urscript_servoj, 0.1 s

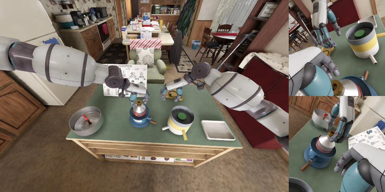R joints 71 52 -48 108 88 -72 -31, 648 -177 978, 0 0 -100, 26 97 0, 56, tips 21 20 153, 30 96 155, 6 96 154. L joints 131 42 -126 118 82 -27 17, 611 32 975, -1 0 -100, -46 89 1, 56, tips 22 -20 153, 30 -96 154, 6 -96 154. Torso joints 489. Base. Head 0 45. Camera 191 -1 1456, 71 0 -71, 0 -100 0
servoj([1.2317, 0.9097, -0.8338, 1.8931, 1.5347, -1.2554, -0.5454]) # right
rq_move(136) # right
set_thumb([0.021, 0.020, 0.153]) # right
set_index([0.030, 0.096, 0.155]) # right
set_middle([0.006, 0.096, 0.154]) # right
servoj([2.2826, 0.7251, -2.2039, 2.0606, 1.4232, -0.4705, 0.2903]) # left
rq_move(135) # left
set_thumb([0.022, -0.020, 0.153]) # left
set_index([0.030, -0.096, 0.154]) # left
set_middle([0.006, -0.096, 0.154]) # left
set_torso([0.489])
set_base([0.000, 0.000, 0.0000])
set_head([0.0016, 0.7840])

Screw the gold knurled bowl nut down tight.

servoj([1.2281, 0.9093, -0.8354, 1.8905, 1.5341, -1.2527, -0.5479]) # right
rq_move(135) # right
servoj([2.1770, 0.7682, -2.0773, 2.1181, 1.0959, -0.6395, 0.7117]) # left
set_index([0.030, -0.097, 0.154]) # left
set_torso([0.491])
set_base([0.000, 0.000, 0.0002])
